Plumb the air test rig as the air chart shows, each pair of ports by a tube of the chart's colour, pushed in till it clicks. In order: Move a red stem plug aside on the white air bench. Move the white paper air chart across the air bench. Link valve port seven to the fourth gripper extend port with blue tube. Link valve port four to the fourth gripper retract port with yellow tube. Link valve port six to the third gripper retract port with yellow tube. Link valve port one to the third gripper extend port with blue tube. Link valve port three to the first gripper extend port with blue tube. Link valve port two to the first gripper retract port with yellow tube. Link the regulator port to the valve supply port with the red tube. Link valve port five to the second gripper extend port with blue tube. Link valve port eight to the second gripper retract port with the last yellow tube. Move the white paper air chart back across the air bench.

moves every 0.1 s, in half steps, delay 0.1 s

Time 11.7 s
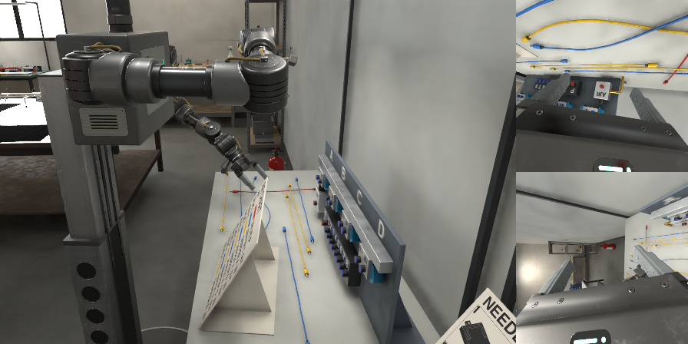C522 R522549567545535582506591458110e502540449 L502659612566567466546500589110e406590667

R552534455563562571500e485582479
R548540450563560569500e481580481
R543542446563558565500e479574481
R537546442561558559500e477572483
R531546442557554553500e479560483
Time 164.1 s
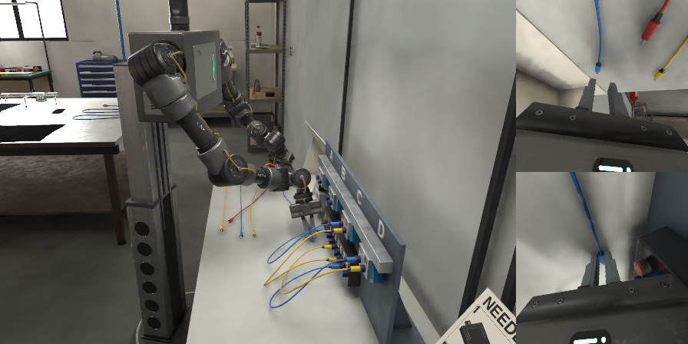C522 R547684546519589459598479500011e475613531 L536672676531581549416499555023e476603708

L523524513505502495500
L510514506503502497500
L504506501502500498500
hold
hold
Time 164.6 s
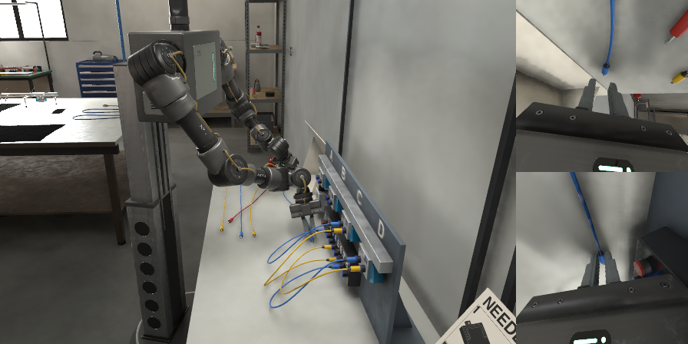C522 R547684546519589460598479500011e475613531 L540676678534579551417500555023e480602707

hold
L498512502500496500500
L498526502500492500500
L498534502500490500500
L498534500500492500500
L498528500
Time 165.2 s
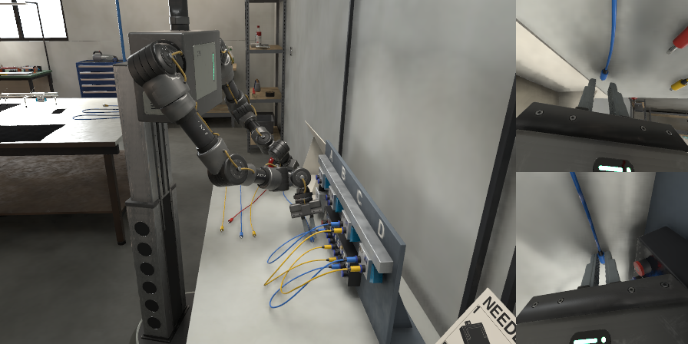C522 R547684546519589460598479500011e475613531 L540681679531579553414500551023e479605704

L498522500
L500512500
hold
hold
hold
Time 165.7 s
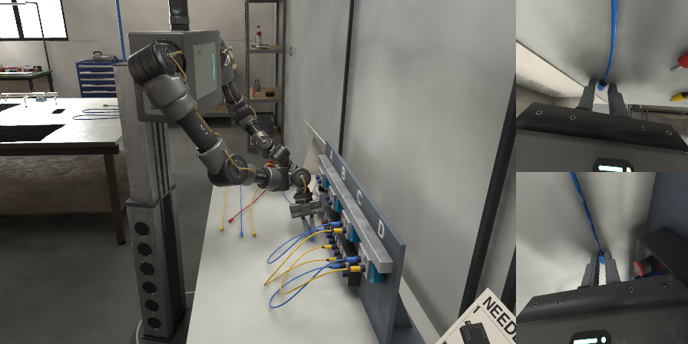C522 R547684546519589459598479500011e475613531 L540685679531579553413500550023e479606702

L500498500500500500476
hold
hold
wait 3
R496488501 L497486497
R495472503 L497472495
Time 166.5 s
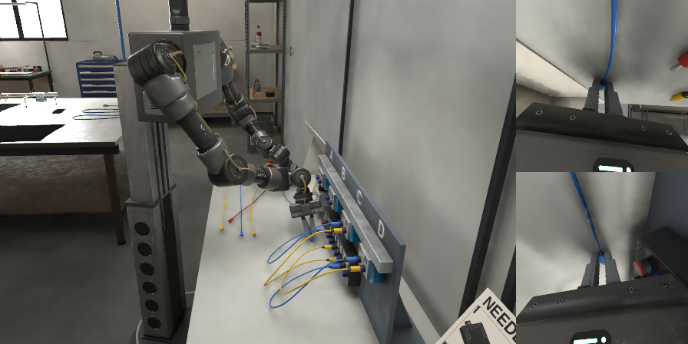C522 R547684546519589459598479500011e475613531 L540684679530579553413500550011e479606703

R490450508500490500500 L498454490498506500500
R484438512498480502500 L499442486496512499500
R483430506497470505500 L507430476494520499500
R487430499497464505500 L517422466492526500500
R492438490497460507500 L524422450490530502500
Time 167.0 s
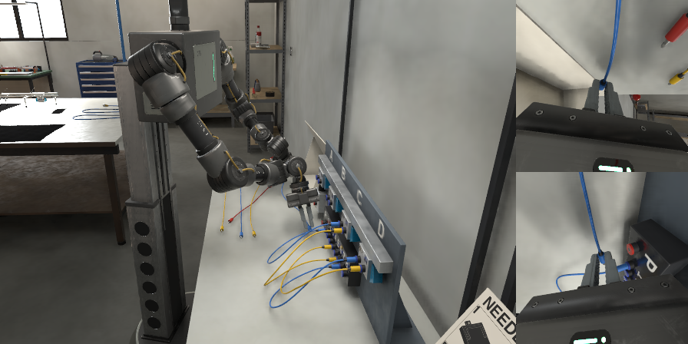C522 R544671548524589462597480515011e477613517 L540671675536581547419502558011e478601709

R496450480497460507500 L523426436490532502500e480512492
R496462472497460505500 L520432424492530500500e491520479
R499472467499462504500 L518438421492528500500e504522472
R501482465497462505500 L514446415494526499500e518522468
R501486465497462505500 L512452412494524499500e523522462
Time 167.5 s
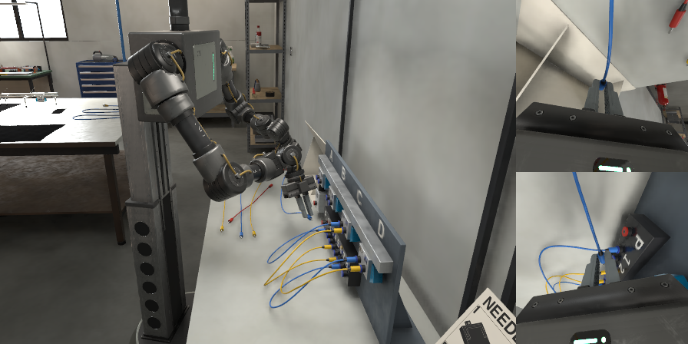C522 R543660542532590470587485547011e473614504 L545654658545584530436506577011e477606704

R500492463497462503500 L509458410496522499500
R500498463497460503500 L506460405496524499500
R501502465495460503500 L502462403495522497500
R501506465495460503500 L500466404495522497500
R503510467495460503500 L497470402495522497500
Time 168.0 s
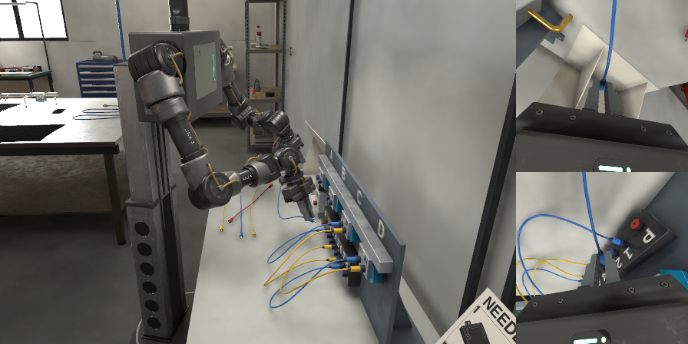C522 R543659533538590478566490574011e461618499 L547643635551584518452511587011e486610693

R502512469497462503500 L497474400497522497500
R502514471495462503500 L495478399497520495500
R502518471495462503500 L495484399499520494500
R505520474494460501500 L493490399499520494500
R504522479496460501500 L491494400497520495500
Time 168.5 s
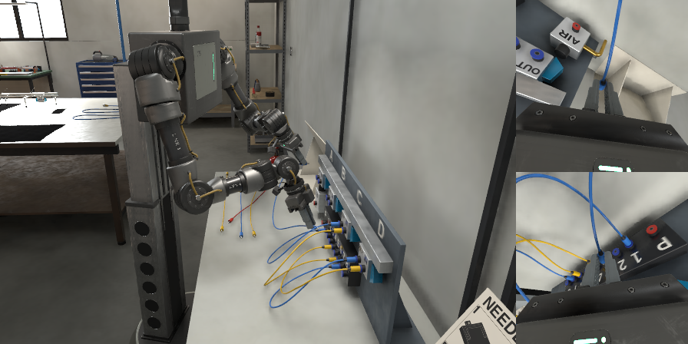C522 R544663526540591488538495592011e448624507 L546638610557582507469514594011e497612678

R504524483496462501500 L489502402496522493500
R505528485495462503500 L490508404496524493500
R508526490495464503500 L493516420496524493500
R507524494497468503500 L499518437495522495500
R506518499498478502500 L502516463497518495500
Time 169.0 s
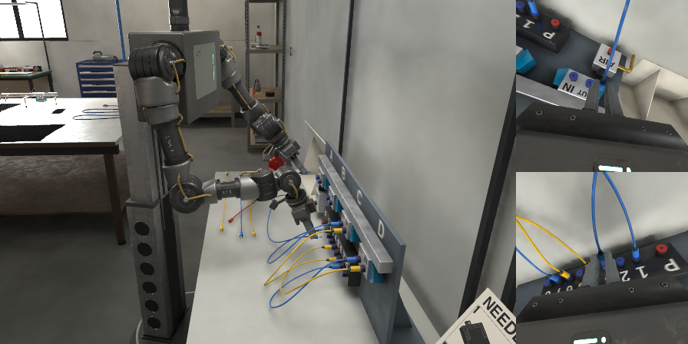C522 R545669522541591498506499600011e446625516 L544640587562578493489517598011e506609667

R504512499500486500500 L502512483498512498500
R502504500500492500500 L501506496
R500500500 L500504500498502500500
hold
L502500500
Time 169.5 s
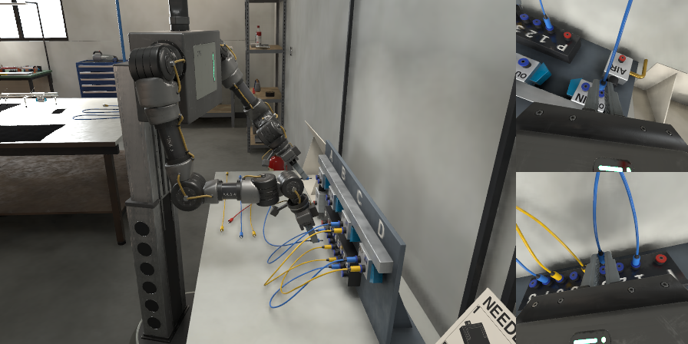C522 R546671522540592502497499600011e446625518 L544642584563577487496519598011e508608668

hold
R500500500
hold
hold
R507500494498500502500 L506500507500502502500
R514500489 L513500514
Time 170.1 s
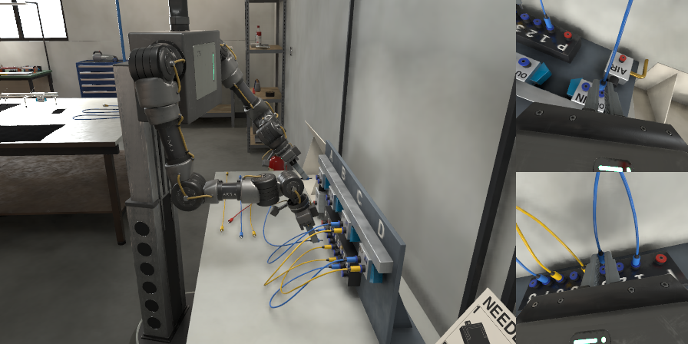C522 R546671521540592502497500600011e447625518 L545642584563577487496519598011e508608668

R518498490498498502500 L517502513
R520498498 L518500506500500500500
R520500500 L519500502
R522500499 L520498500
R525498501 L522498499
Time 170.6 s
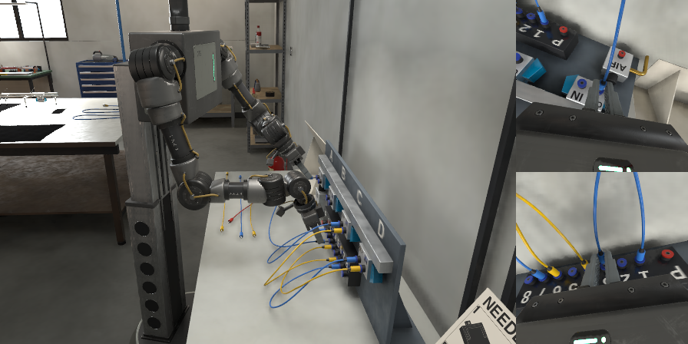C522 R551671520539592502496500600011e452624518 L549642586562578487497519598011e505610669

R525500501 L525498501
R529500500 L529498500
R531500500 L531498501
R529500500 L531500500
hold
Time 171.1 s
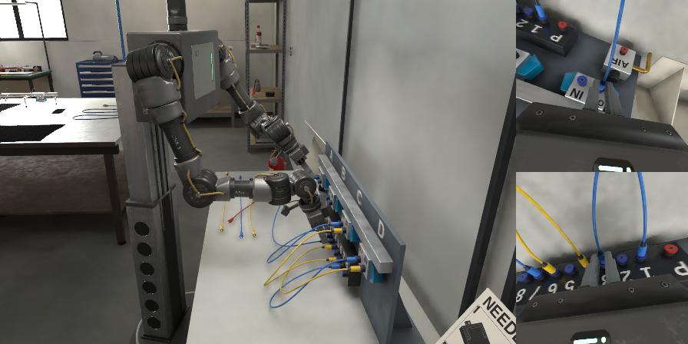C522 R554671520537593501496500600011e457622518 L552642586561578487497519598011e502612667

L522500499
hold
hold
R508500500 L508500500
R498500500 L498500498
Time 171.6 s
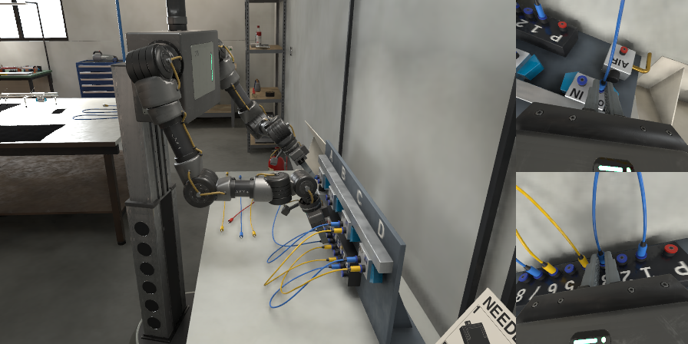C522 R554671520537593501496500600011e457622518 L552642586561578487497519598011e502612667

R496500499 L494500499
hold
hold
R498500500500500498515 L496500501500500500515
R498500500500500500512 L496500501500500502513
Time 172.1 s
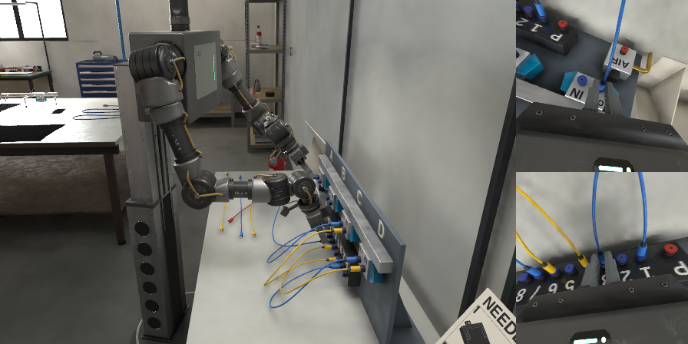C522 R553671520539592501496500600014e455623517 L552642586562577487497519598011e505610669

hold
hold
hold
hold
hold
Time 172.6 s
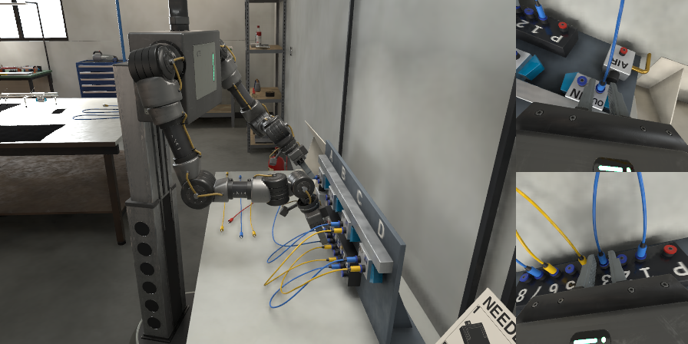C522 R553671520539592501496500600023e454623517 L551642586561578487497519598024e504611668

hold
hold
R494480499 L490482502
R490462500500502498500 L484468510502498500500
R482450504499508494500 L480476539507492503500
R477450507498514492500 L480498568514486507500
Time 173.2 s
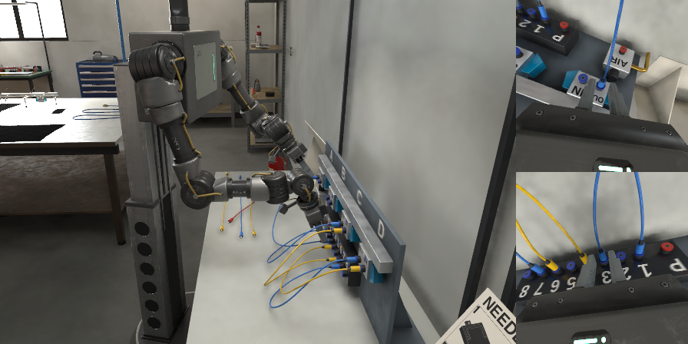C522 R552666520540592501497500600023e452624518 L549638587561578488496518598024e501613669

R474448514499518488500 L485538583519482512500
R476444522499520486500 L493570581519480514500
R477446525499522488500 L502588575517482513500
R480454523500520490500 L506586564513488512500
R485462517500516492500 L505572554508492509500
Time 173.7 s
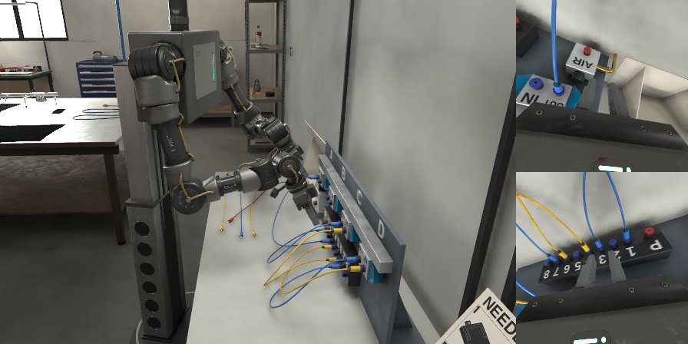C522 R546653525548587493514501599023e448623504 L547651606554584508481503598024e494614676

R488470513501512494500 L503552542503496505500
R493482508 L502528526
R497494503500502500500
L500500500500500500500
hold
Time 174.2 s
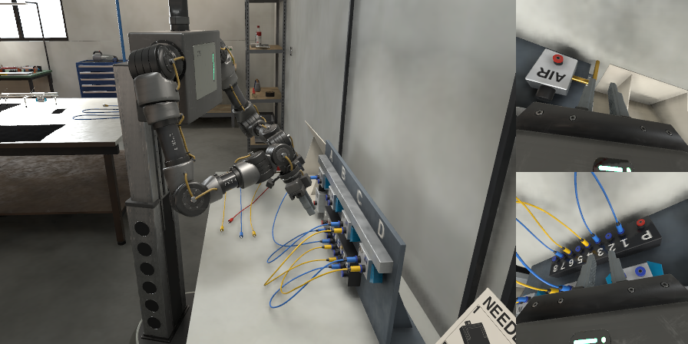C522 R543648527550586489521500598023e450621497 L548660614550586511478500598024e492614679

hold
hold
B499500500
B492500500
B478500500
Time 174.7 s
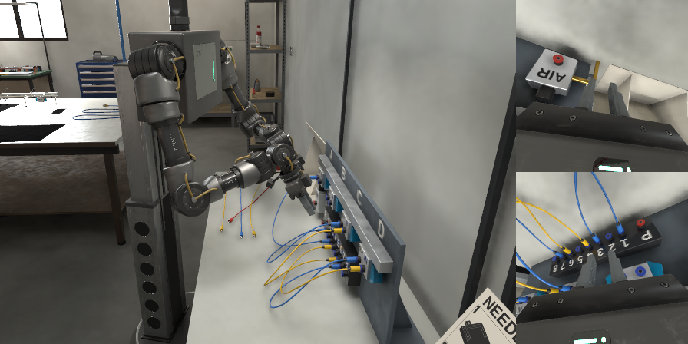C522 R543648527550586489521500598023e449621498 L547661614550586512478500598024e491614680

R494496501 B464500500
R488492503 B452500499
B444500499
B442500499
B445500500
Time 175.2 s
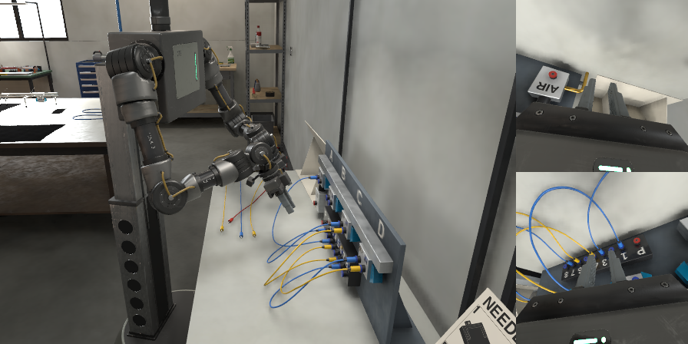C522 R520648532550586489521500598023e424621503 L524660618550586511478500598024e466614685

B453500500
B465500500
B480500499
hold
hold
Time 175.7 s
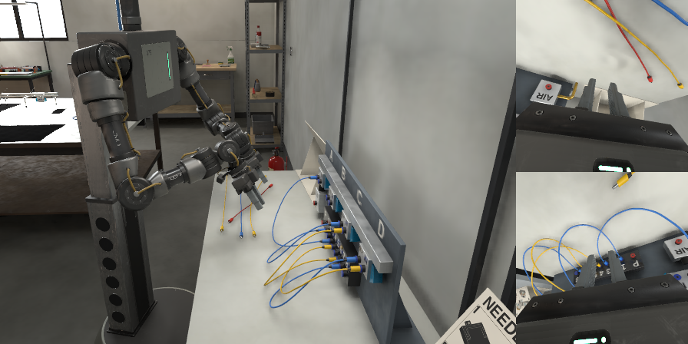C522 R501647536551585489521500598023e408621506 L505660622551585511478500598024e451614688

hold
hold
hold
hold
hold
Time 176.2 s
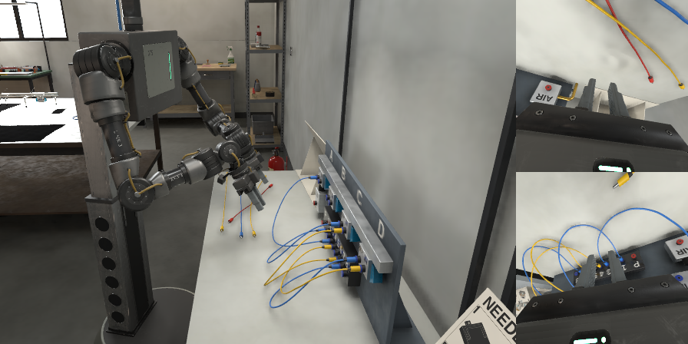C522 R502648536550586489521500598023e408621506 L506660622550586511478500598024e451614688

hold
R501506504500510502500 L503504524500490500500
R497510507502522502500 L501506549502480498500
R496516511502532502500 L500506574503472497500
R495520513502536502500 L504504585503468497500
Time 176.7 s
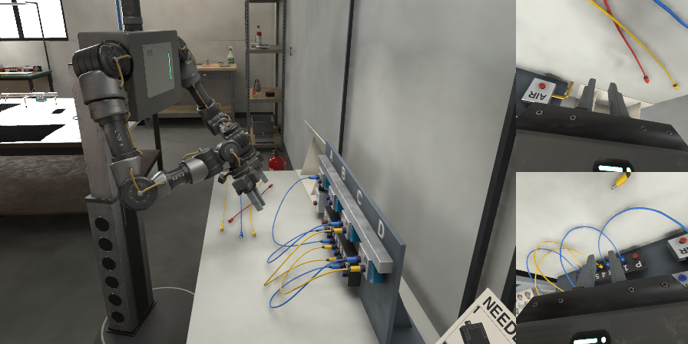C522 R502649536549586485530500595023e414618502 L507661628550585516470499595024e451612692

R496526517503538503500 L506504593503466497500
R495530522503538503500 L504504595503464495500
R491536533503538503500 L503502600503464495500
R486542540503540503500 L504500603503464495500
R486548546505540503500 L504504603503464497500
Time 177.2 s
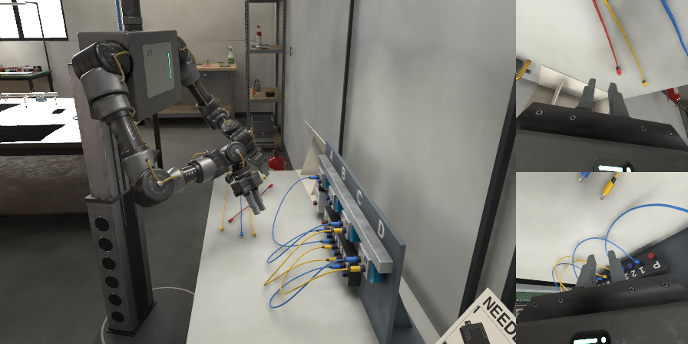C522 R500657542540587472560499580023e426614504 L508662651545583532443499582024e446609703

R486548546505538503500 L506506601503464497500
R485546542503538503500 L504512602503464497500
R487542536503538503500 L501516596503464497500
R490538529505538503500 L499522590503464497500
R489534525505540503500 L498528584503464497500
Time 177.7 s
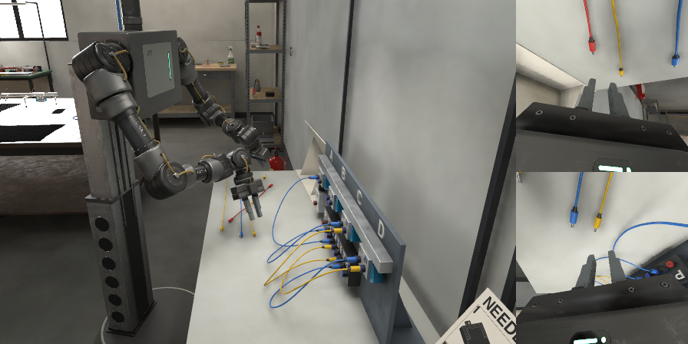C522 R497668552526589463583499556023e431615518 L509665676534581547421499561024e440607709

R490530519503540503500 L495534573503466497500
R493526516503538503500 L496536558503466497500
R494522510503534503500 L494534540503470497500
R495516505502530502500 L496530528503472497500
R497510503502522502500 L497522515502480498500
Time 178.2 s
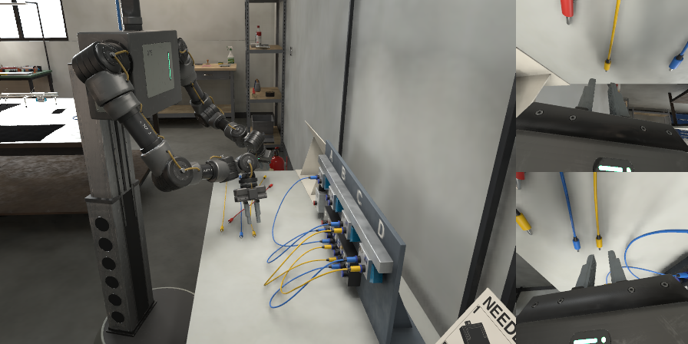C522 R495675556511591460596500526023e433615530 L508673691521579557407499536024e439609707

R498506500502516500500 L497514507500488498500
L498506502500494500500
R498502498500504500500
R500500500
hold
